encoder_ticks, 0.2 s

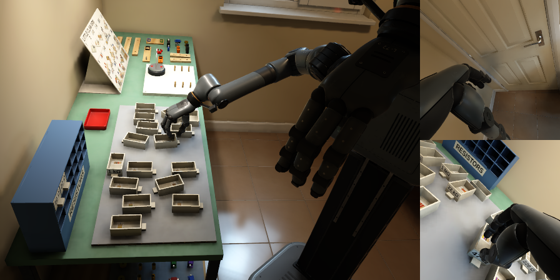R joints -52 49 25 115 43 -34 22, 309 -606 71, 9 -4 -99, 91 -40 10, 20, tips 17 28 123, 25 65 125, 6 65 125, -13 40 67. L joints 106 52 -58 91 81 -98 61, 602 60 581, 0 0 -100, -100 0 0, 96, tips 17 13 122, 29 -106 123, 6 -107 125, -18 -107 121. Torso joints 701. Camera 923 183 812, -57 -55 -61, -75 65 11
1454,2605,2333,3362,2539,1661,2300,20,17,28,123,25,65,125,6,65,125,-13,40,67,3257,2636,1387,3078,2964,934,2737,96,17,13,122,29,-106,123,6,-107,125,-18,-107,121,701

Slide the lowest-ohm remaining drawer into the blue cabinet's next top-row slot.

1433,2613,2333,3351,2569,1691,2273,20,17,28,123,25,66,125,6,65,125,-13,40,67,3256,2637,1387,3078,2963,934,2737,96,17,13,122,29,-106,123,6,-107,125,-18,-107,121,702
